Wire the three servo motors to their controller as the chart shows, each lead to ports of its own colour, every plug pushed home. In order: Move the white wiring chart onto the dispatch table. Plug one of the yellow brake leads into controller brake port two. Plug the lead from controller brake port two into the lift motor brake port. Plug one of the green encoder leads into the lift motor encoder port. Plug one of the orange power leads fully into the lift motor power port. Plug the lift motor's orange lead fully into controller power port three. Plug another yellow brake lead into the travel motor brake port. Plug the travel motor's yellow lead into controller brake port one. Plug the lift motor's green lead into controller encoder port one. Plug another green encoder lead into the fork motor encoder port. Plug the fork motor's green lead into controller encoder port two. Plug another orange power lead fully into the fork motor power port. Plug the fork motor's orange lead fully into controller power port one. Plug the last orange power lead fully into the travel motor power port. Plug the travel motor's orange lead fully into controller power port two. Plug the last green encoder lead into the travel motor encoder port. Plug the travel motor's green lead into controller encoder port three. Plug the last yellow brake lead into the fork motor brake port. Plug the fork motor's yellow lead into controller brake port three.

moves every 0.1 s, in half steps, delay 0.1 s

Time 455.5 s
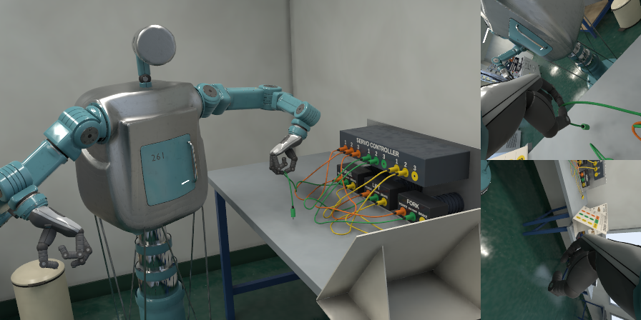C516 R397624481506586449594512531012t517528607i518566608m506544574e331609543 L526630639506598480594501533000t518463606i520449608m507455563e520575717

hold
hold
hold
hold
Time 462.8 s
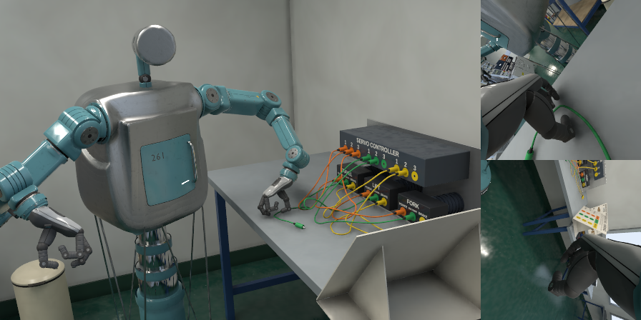C516 R397624481506586449594512531012t517528607i518566608m506544574e331609543 L518670651507598480594500533024t516480606i516425608m507456574e517582719

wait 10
L500476500
L500448500t500498500i500503500
L504432495496492499500t501496500i501505500
L508430486490484497500i501505500
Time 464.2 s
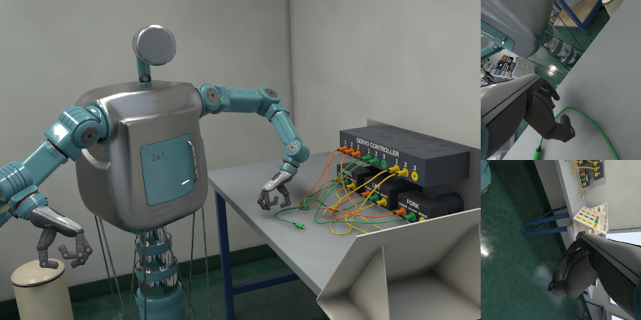C516 R397624481506586449594512531012t517528607i518566608m506544574e331609543 L518663651508598480594499533022t516479606i516427608m507456574e517579720

L517436470487478494500t501496500i501505500
L526446451487476494500i500504500
L535458435485474494500t500498500
L542468425485474494500t500498500
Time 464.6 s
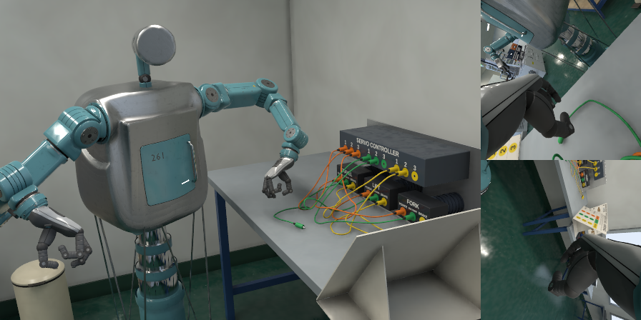C516 R397624481506586449594512531012t517528607i518566608m506544574e331609543 L522651643515595474588499548015t517474606i517433608m507456574e516571723

L543480423486474492500t500501500i500502500
L543492423486474490500t500498499i501505498m500500499e517532476
L536506431486474490500t500500499i500501500m499500500
L531520442489474488500t500499500i500498500
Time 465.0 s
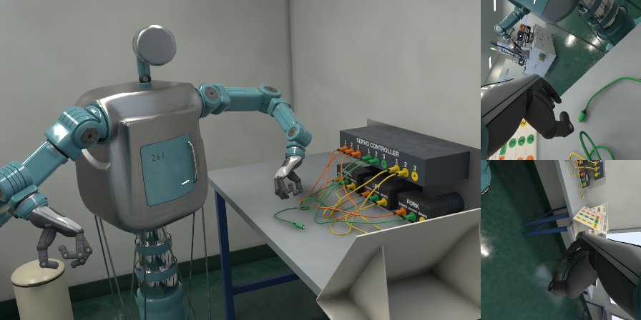C516 R397624481506586449594512531012t517528607i518566608m506544574e331609543 L532647627527591468577500564011t517473606i518437607m507456573e518577719

L519542464490476491500m500500501
L510558480490482491500
L502562492495490494500
L501552498499496498500
